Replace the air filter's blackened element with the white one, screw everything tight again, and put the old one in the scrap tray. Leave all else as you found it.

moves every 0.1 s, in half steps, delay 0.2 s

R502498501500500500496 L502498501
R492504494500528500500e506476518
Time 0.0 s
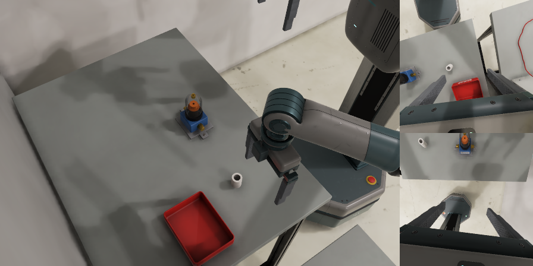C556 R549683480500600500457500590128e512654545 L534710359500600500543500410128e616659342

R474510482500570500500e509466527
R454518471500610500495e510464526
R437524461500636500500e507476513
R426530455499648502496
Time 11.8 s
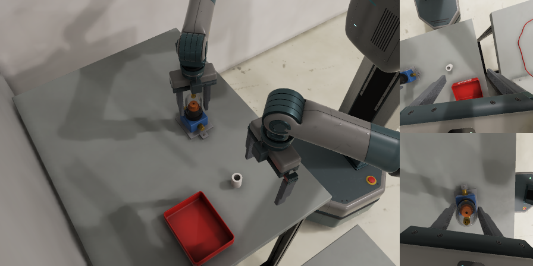C556 R490742437500600500599500517068e513669519 L534710359500600500543500410128e616659342

R503498502499648502500
R503498502499648502500e501494493
R502498501499648502500
R502498501500650500500
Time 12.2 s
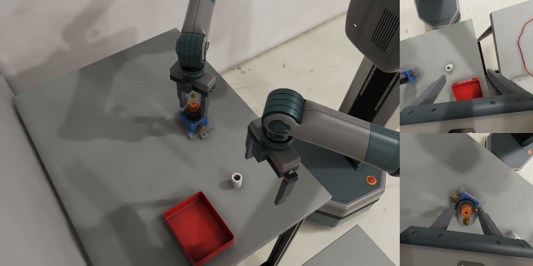C556 R490742437500600501578500438068e513668519 L534710359500600500543500410128e616659342

R502498501500648500500
R502498501500628500500
R502498501500596500475
R502498501500560500500
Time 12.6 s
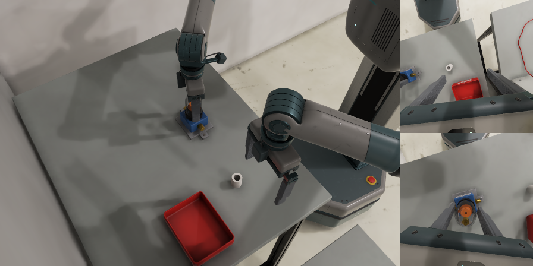C556 R490742437500600500506500400068e513667519 L534710359500600500543500410128e616658342

hold
R501498498
L502498501
R501498498499466502500
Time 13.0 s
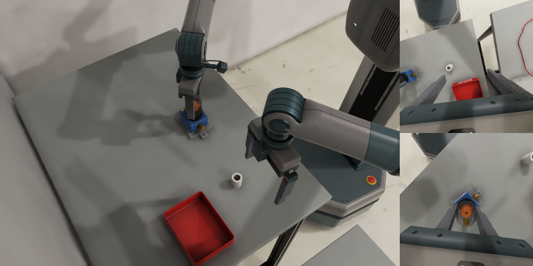C556 R490742437500600501473501404053e513666519 L534710359500600500543500410128e616658342

R501498498499420502500
R500498500498380499500
R500498500498360499500
R502498501498354499500e501506496
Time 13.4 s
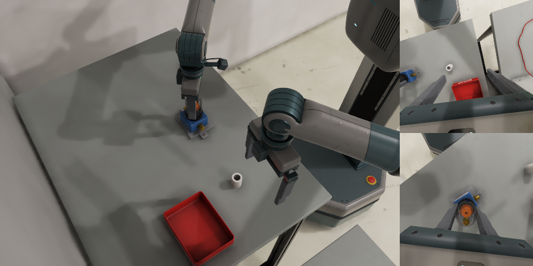C556 R490742437500600501494501400053e513666519 L534710359500600500543500410128e616658342

R502498501498350499500
R502498501498350499500
R502498501498350499500
R500498500498350499500
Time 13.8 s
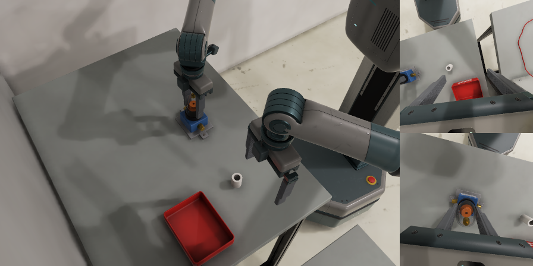C556 R490742437500600501568501427053e513667519 L534710359500600500543500410128e616658342

R500498500500350500500
R502498501500350500500
R502498501500350500500
R502498501500350500500
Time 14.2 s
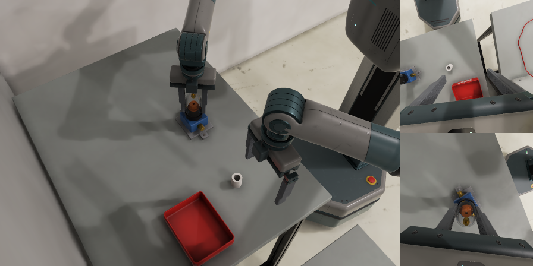C556 R490742437499600500600501501053e513668519 L534710359500600500543500410128e616658342

R502498501501350498500
R502498501501350498500
R502496501500352500500
R500496500500352500500
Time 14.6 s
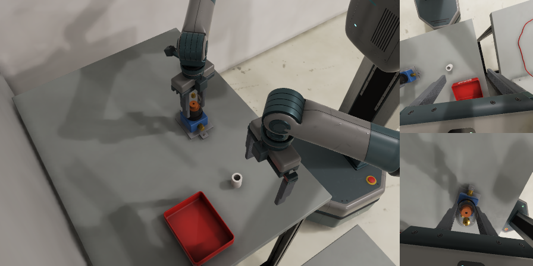C556 R490742437500600500566500575053e512670520 L534710359500600500543500410128e616658342

R500496500500352500500
R500498500500352500500e501502488
R500498500500352500500
R500498500500352500500
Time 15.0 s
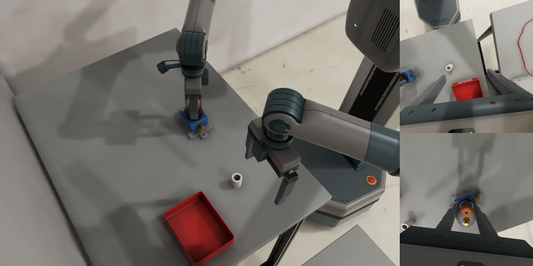C556 R490742437500600500489500599053e512671520 L534710359500600500543500410128e616658342

R500498500500352500500
R498498499500384500500
R498498499500430500500
hold
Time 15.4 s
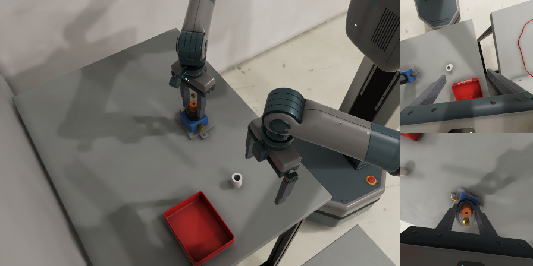C556 R490741437500600500420501559053e512671520 L534710359500600500543500410128e616658342

hold
hold
hold
R502498501
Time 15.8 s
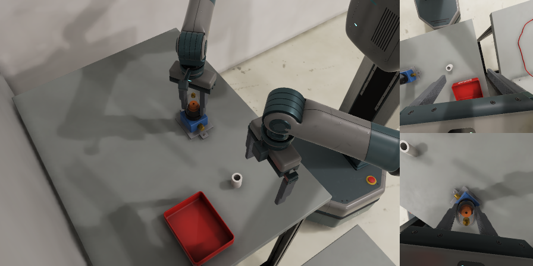C556 R490741437500600500409501542053e512671520 L534710359500600500543500410128e616658342

hold
hold
hold
R502498501500500500500
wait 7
R502498501500500500515
hold
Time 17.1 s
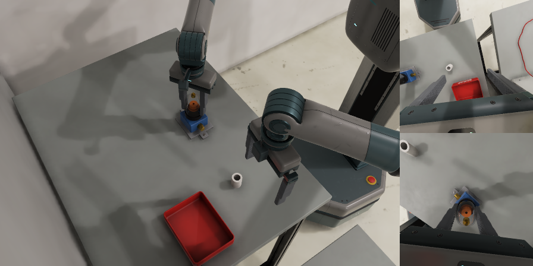C556 R490741437500600500409500541053e512671520 L534710359500600500543500410128e616658342

hold
R502498504
hold
R502498504500528500500
R500498503500572500500
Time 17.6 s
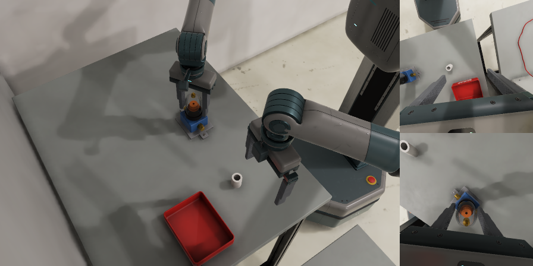C556 R490741437500600500409500541068e512671520 L534710359500600500543500410128e616658342

R500498503500612500500
R502498501500636500500
R502498501500644500500
R503498502500648500500
